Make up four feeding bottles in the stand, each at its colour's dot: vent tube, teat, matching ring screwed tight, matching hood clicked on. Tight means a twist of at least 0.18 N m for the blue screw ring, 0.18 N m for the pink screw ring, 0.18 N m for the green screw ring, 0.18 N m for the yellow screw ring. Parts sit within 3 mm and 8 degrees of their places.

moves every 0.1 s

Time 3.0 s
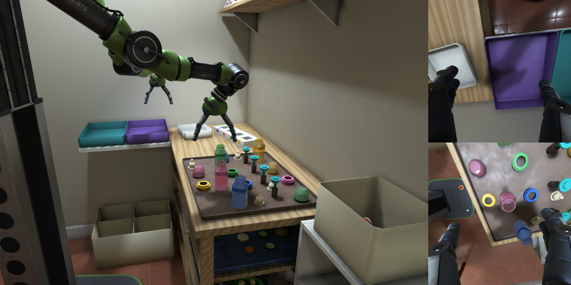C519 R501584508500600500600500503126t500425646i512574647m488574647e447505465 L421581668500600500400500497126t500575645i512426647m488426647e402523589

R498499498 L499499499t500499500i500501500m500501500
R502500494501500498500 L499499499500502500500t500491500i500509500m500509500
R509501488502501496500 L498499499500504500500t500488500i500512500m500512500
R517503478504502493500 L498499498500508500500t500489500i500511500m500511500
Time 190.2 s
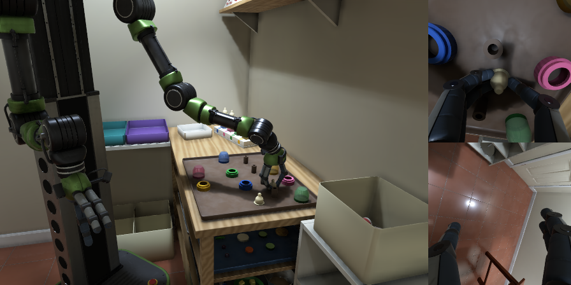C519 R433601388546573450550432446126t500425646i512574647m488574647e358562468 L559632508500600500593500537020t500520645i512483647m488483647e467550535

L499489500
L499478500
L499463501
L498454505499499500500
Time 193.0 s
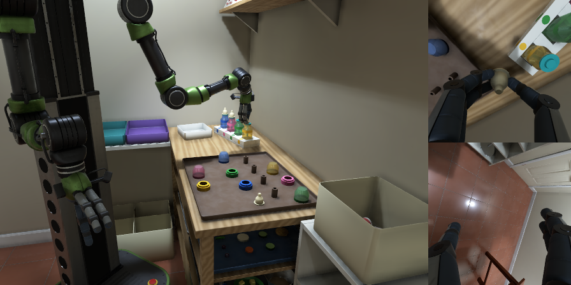C519 R433601388546573450550432447126t500425646i512574647m488574647e358562468 L542595621500600500548500588020t500520645i512483647m488483647e457556570

L494499565500490500500
L494498566501491500500
L493498566501492500500
L493497564501492500500
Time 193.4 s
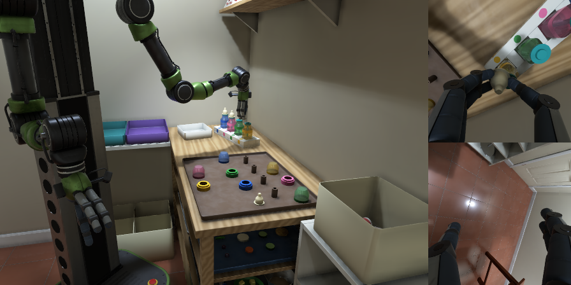C519 R433601388546573450550432447126t500425646i512574647m488574647e358562468 L540595643500600499539501592020t500520645i512483647m488483647e462551580

L493499558501493500500
L493503549501495499500
L494510534501497499500
L496514519
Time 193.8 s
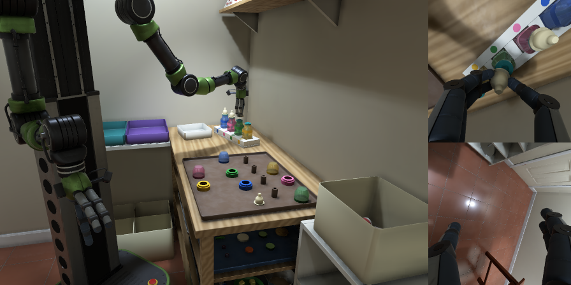C519 R433601388546573450550432447126t500425646i512574647m488574647e358562468 L539596661500600500532500595020t500520645i512483647m488483647e466545589

L497511507500499500500
hold
L498501500
hold
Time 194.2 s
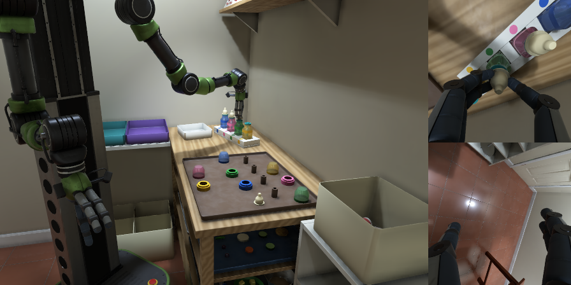C519 R433601388546573450550432446126t500425646i512574647m488574647e358562468 L538599663500600499532501595020t500520645i512483647m488483647e467544590

hold
L499499500
hold
L499499499
L498500498
L497501498499500501500
L497502498
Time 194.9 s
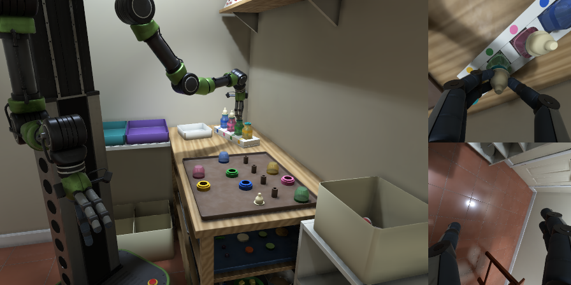C519 R433601388546573450550432447126t500425646i512574647m488574647e358562468 L538600662499600499532501595020t500520645i512483647m488483647e467544590

L498501498499500501500
L498502499
L498501499
L498501499
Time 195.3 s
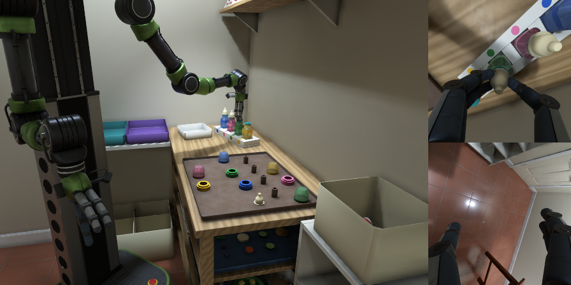C519 R433601388546573450550432447126t500425646i512574647m488574647e358562468 L538601662498600498532502595020t500520645i512483647m488483647e467544591

L498501500
hold
L499500500
L499500500
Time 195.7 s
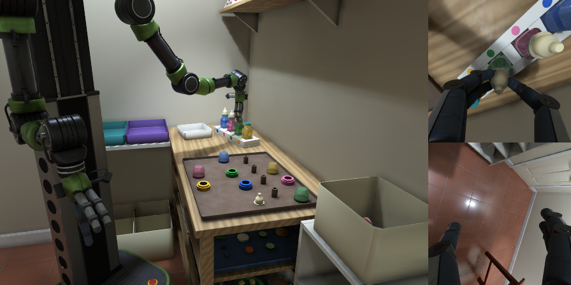C519 R433601388546573450550432447126t500425646i512574647m488574647e358562468 L538601662498600498532502595020t500520645i512483647m488483647e467544591

hold
L498501499
hold
L498501499
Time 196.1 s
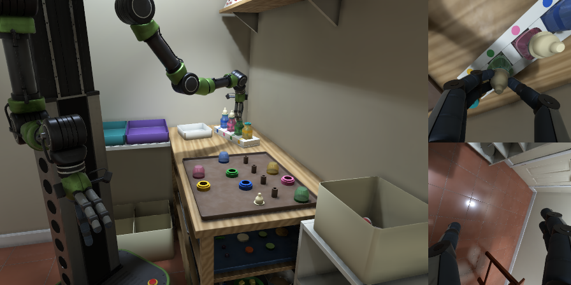C519 R433601388546573450550432447126t500425646i512574647m488574647e358562468 L538602662498600498532502595020t500520645i512483647m488483647e467544590

hold
L499499500
hold
hold
hold
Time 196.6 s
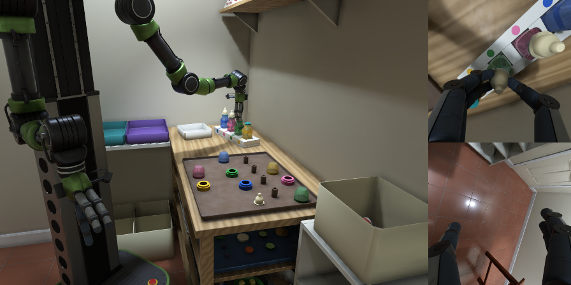C519 R433601388546573450550432447126t500425646i512574647m488574647e358562468 L538602662498600498532502595020t500520645i512483647m488483647e467544591

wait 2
Lt500494499i500506498
Lt500497499i500503499m500503499
Lt500501500i500499500m500499500
Lt500502500i500498500m500498500
Lt500503500i500497500m500497500
Lt500504500i500496500m500496500
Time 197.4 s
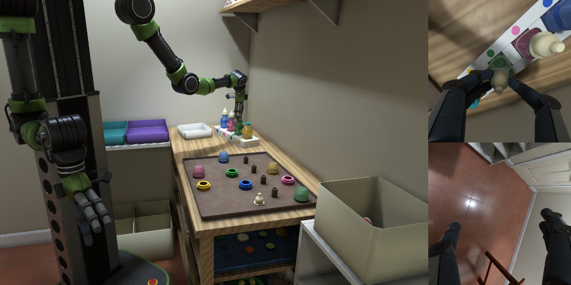C519 R433601388546573450550432447126t500425646i512574647m488574647e358562468 L538602662498600498532502595024t500522645i512482647m488481647e467544590

Lt500508500i500489500m500489500
Lt500506500m500491500
hold
Li500497500
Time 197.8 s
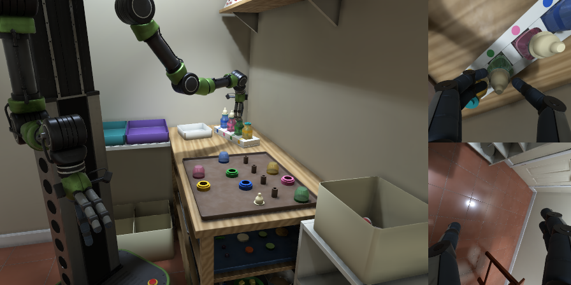C519 R433601388546573450550432447126t500425646i512574647m488574647e358562468 L538602662498600498532502595040t500529645i512473647m488472647e467544590

hold
L498492499
L499482499
L499469496
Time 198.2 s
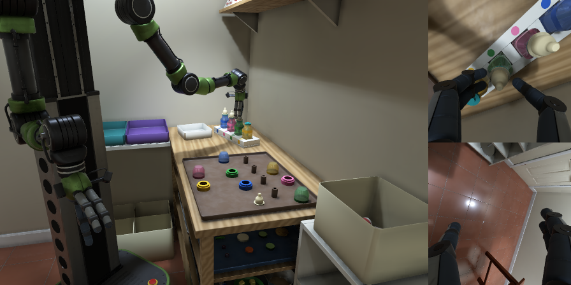C519 R433601388546573450550432447126t500425646i512574647m488574647e358562468 L538599662498600498531502595042t500530645i512471647m488471647e467544590

L499460490499501500500
L499465475499503500500
L500479457500505500500
L499492443500506500500
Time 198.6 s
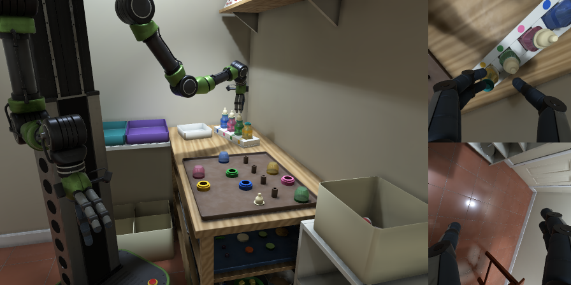C519 R433601388546573450550432447126t500425646i512574647m488574647e358562468 L538589653499600498535502594042t500530645i512471647m488471647e466547587

L498499437500507500500
L497501435500508500500
L497502434499508500500
L497503434499509500500
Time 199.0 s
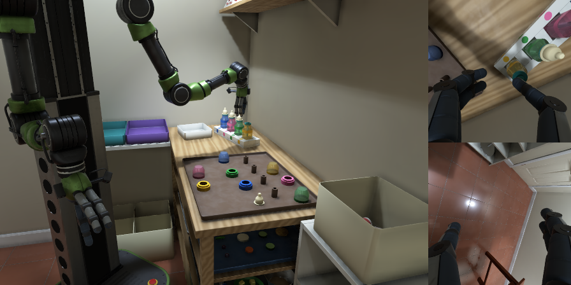C519 R433601388546573450550432446126t500425646i512574647m488574647e358562468 L538589631499600499543502590042t500530645i512471647m488471647e459554575

L498504435499509500500
L499505435500510500500
L499506435500510500500
L500507435499511499500
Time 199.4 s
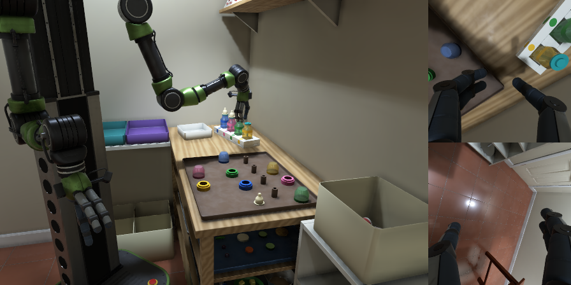C519 R433601388546573450550432447126t500425646i512574647m488574647e358562468 L537591609499600500553501585042t500530645i512471647m488471647e452558566

L500508435499512499500
L500509436499512499500
L500510436500512500500
L500510436499513500500
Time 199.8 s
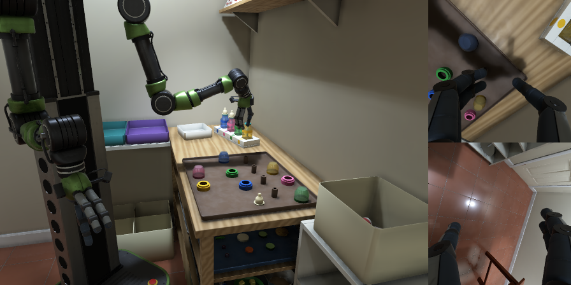C519 R433601388546573450550432446126t500425646i512574647m488574647e358562468 L538594588499600500564501577042t500530645i512471647m488471647e445560559

L501510435499513500500
L502510434499513500500
L503510434500513499500
L502510434500514499500
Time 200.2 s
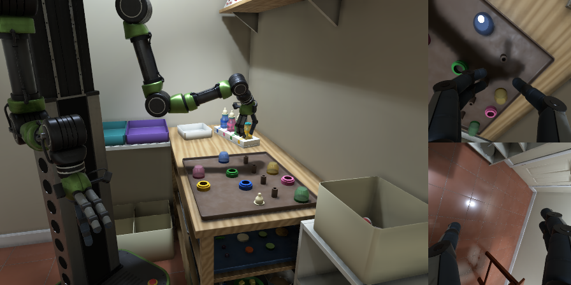C519 R433601388546573450550432446126t500425646i512574647m488574647e358562468 L539598566499600500575501566042t500530645i512471647m488471647e442561555

L501510433499514499500
L501510434499514500500
L502510435499514500500
L503510436499513500500
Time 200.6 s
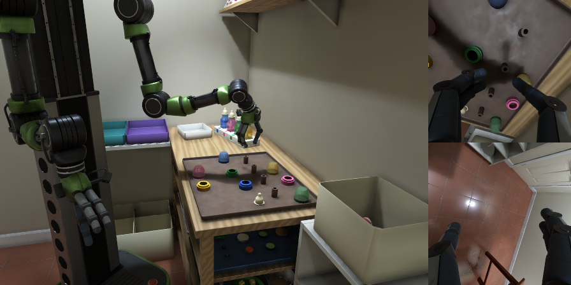C519 R433601388546573450550432446126t500425646i512574647m488574647e358562468 L539602544499600500585501553042t500530645i512471647m488471647e441561551

L504510436499513500500
L503511436499513500500
L501511437500513499500
L501511437500512499500
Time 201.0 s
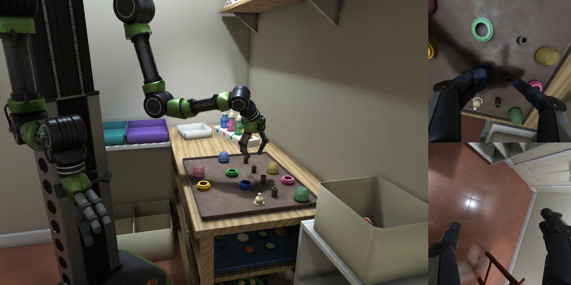C519 R433601388546573450550432446126t500425646i512574647m488574647e358562468 L540606522500600500592500539042t500530645i512471647m488471647e444560547

L501511436499512499500
L501510435499511500500
L501510435499511500500
L501510436500510500500
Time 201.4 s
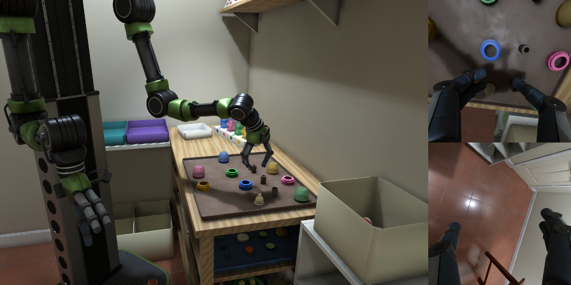C519 R433601388546573450550432446126t500425646i512574647m488574647e358562468 L541609501500600500596500527042t500530645i512471647m488471647e449558540

L501511437500510500500
L501515445499509499500
L501522456499507499500
L500526471
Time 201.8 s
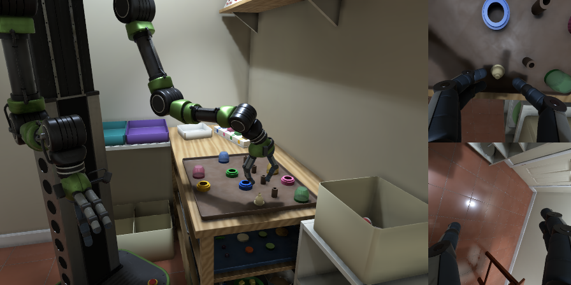C519 R433601388546573450550432446126t500425646i512574647m488574647e358562468 L541615483500600500598500518042t500530645i512471647m488471647e454555532

L500525485
L499519495
hold
hold
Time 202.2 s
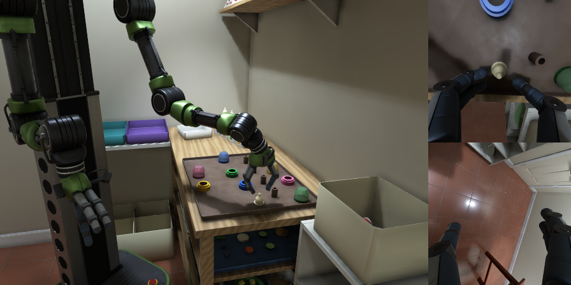C519 R433601388546573450550432446126t500425646i512574647m488574647e358562468 L541621480500600500599500517042t500530645i512471647m488471647e456554529

hold
hold
L500502501
L501505501
L501509501
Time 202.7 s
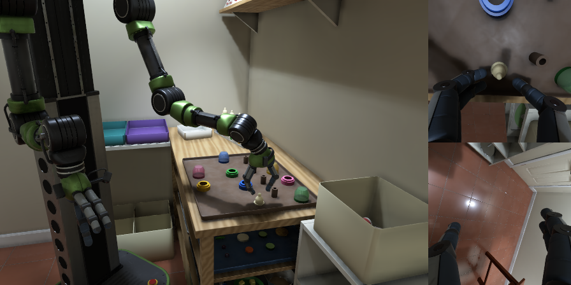C519 R433601388546573450550432446126t500425646i512574647m488574647e358562468 L542622480500600500599500517042t500530645i512471647m488471647e456554529

L501512501
L500515501
L499515501
L499514501
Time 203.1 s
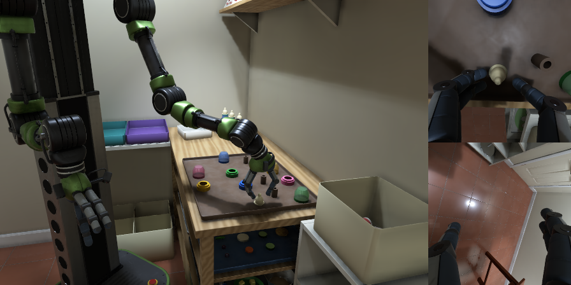C519 R433601388546573450550432446126t500425646i512574647m488574647e358562468 L542627480500600500599500517042t500530645i512471647m488471647e457553529

L499513500500501500500
L499510500
L499508500
hold
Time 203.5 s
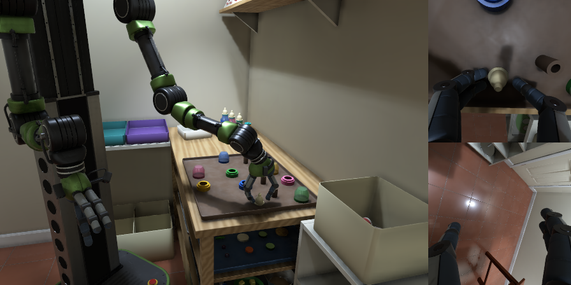C519 R433601388546573450550432446126t500425646i512574647m488574647e358562468 L542631480500600500599500516042t500530645i512471647m488471647e458552528

hold
hold
hold
Lt500496501i500505500m500505500
hold
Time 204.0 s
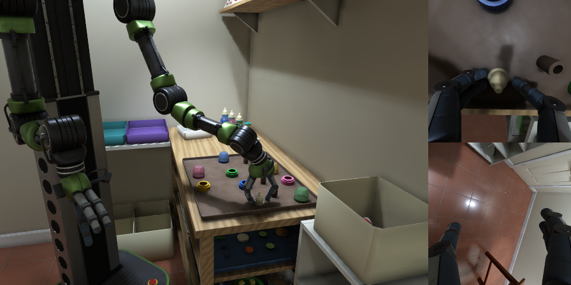C519 R433601388546573450550432446126t500425646i512574647m488574647e358562468 L542632480500600500599500516038t500528645i512473647m488473647e458552528

Lt500496500i500505500m500505500
Lt500494500i500505500m500505500
Lt500494500i500505500m500505500
Li500505500m500505500
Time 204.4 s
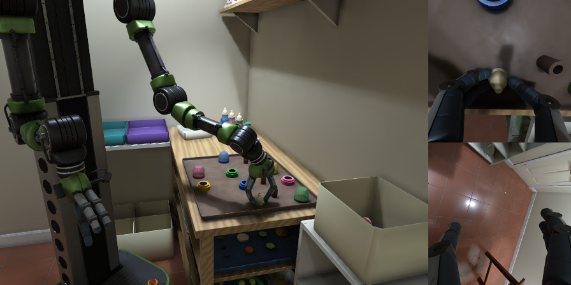C519 R433601388546573450550432446126t500425646i512574647m488574647e358562468 L542632480500600500599500516028t500523646i512478647m488478647e458552528

Lt500495500i500505500m500505500
Lt500494500i500505500m500505500
Lt500499500i500505500m500500499
Lt500496498i500502499m500503499
Lt500493497i500505498m500505498
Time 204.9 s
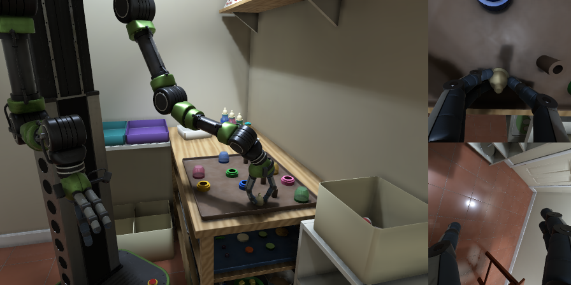C519 R433601388546573450550432446126t500425646i512574647m488574647e358562468 L542632480500600500599500516023t500521646i512482647m488480647e458552528

Lt500491496m500507498
Lt500494498m500506498
hold
L500498501
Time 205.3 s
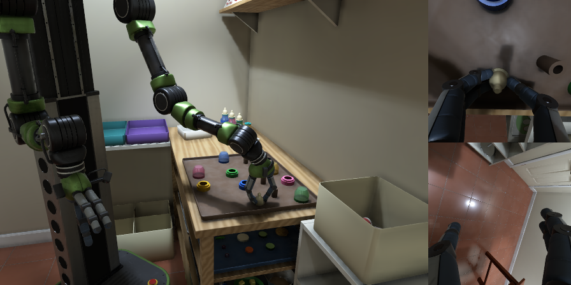C519 R433601388546573450550432446126t500425646i512574647m488574647e358562468 L542632480500600500599500516021t500519645i512481647m488481646e458552528

L500490501
L500480501
L500465501
L500455505500499500500
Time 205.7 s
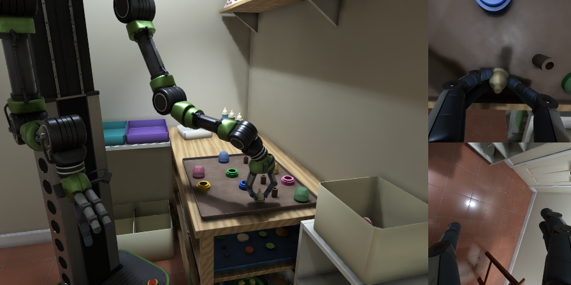C519 R433601388546573450550432446126t500425646i512574647m488574647e358562468 L542626480500600500599500516021t500519645i512481647m488481646e457553529

L500453520500497500500
L499458536500495501500t500493498i500506498
L499468550500493501500
L498476557500491501500t500492497i500507497m500507498
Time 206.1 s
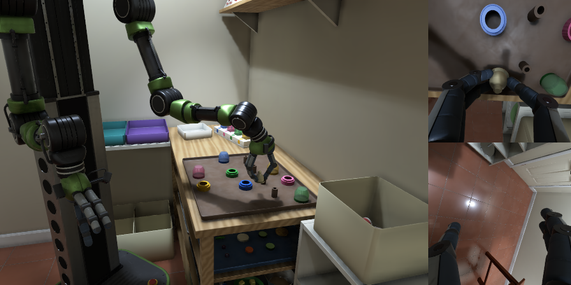C519 R433601388546573450550432446126t500425646i512574647m488574647e358562468 L542613487500600500598500520021t500519645i512482647m488481646e453556535

L497482561500490500500
L496483562500490500500
L497484562501490500500
L498484562501489500500
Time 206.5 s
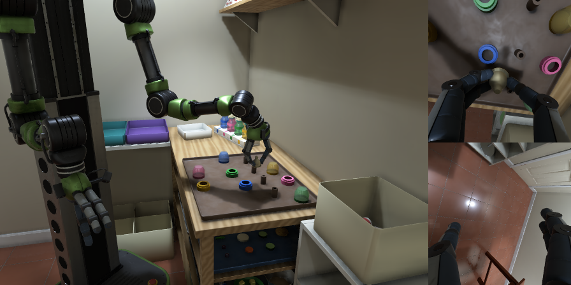C519 R433601388546573450550432446126t500425646i512574647m488574647e358562468 L542607507500600499595500531020t500519645i512482646m488481646e448559543

L499484563501488500500
L499484563500488500500
L498484562500488500500
L498484562501488500500
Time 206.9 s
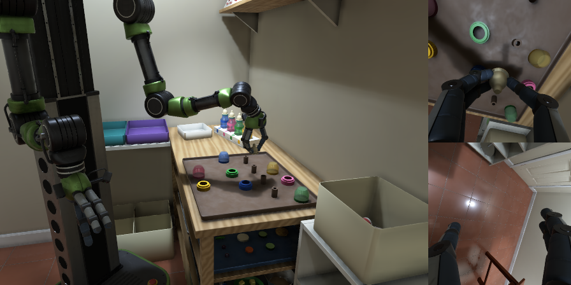C519 R433601388546573450550432446126t500425646i512574647m488574647e358562468 L542601531500600499589500545020t500519645i512482646m488481646e445560548

L498484561501488500500
L499484561501488500500
L499486562501487500500t500493498i500506498
L499489563501487500500t500494499i500505499
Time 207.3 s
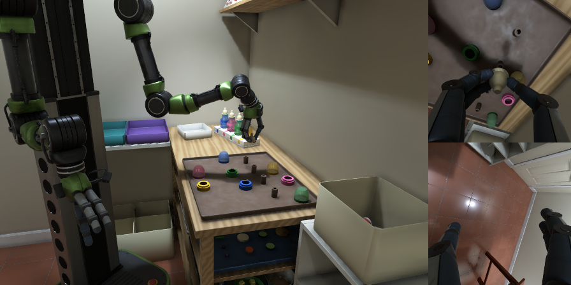C519 R433601388546573450550432446126t500425646i512574647m488574647e358562468 L542596551500600499582500557020t500519645i512482646m488481646e444561552

L500491564501487500500t500495499m500506499
L501493563500487500500m500505499
L502495563500488500500t500493498m500506498
L502497563500488500500
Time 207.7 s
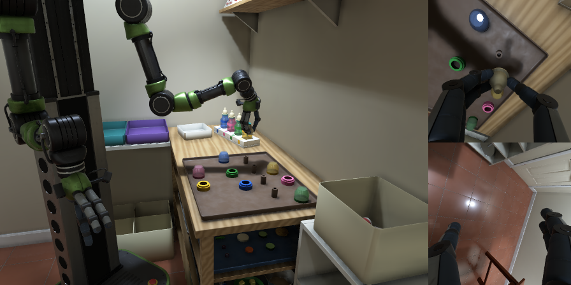C519 R433601388546573450550432446126t500425646i512574647m488574647e358562468 L543594572500600499573500569021t500519645i512482646m488481647e446560556

L502498564501488500500i500506498
L502498564501488500500
L502500564501489500500t500492497m500507498
L503500565501489500500
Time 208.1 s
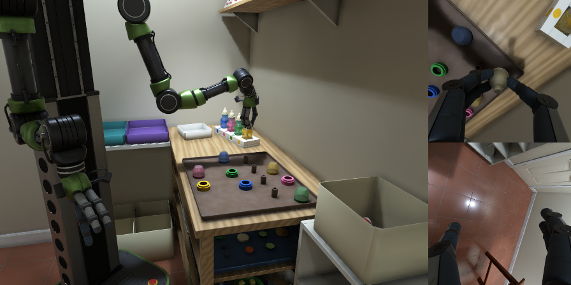C519 R433601388546573450550432446126t500425646i512574647m488574647e358562468 L544594594500600499563501578021t500519645i512482646m488481646e451559561

L502500565501490500500
L503499565501490500500
L503499564501491500500
L503499563501491499500
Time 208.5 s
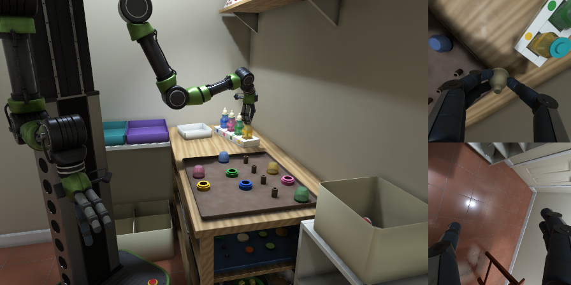C519 R433601388546573450550432447126t500425646i512574647m488574647e358562468 L546594615500600500553501585020t500519645i512482646m488481646e458555568

L504499563501492499500
L504499562501492499500
L504501557500493500500
L503505548500494500500
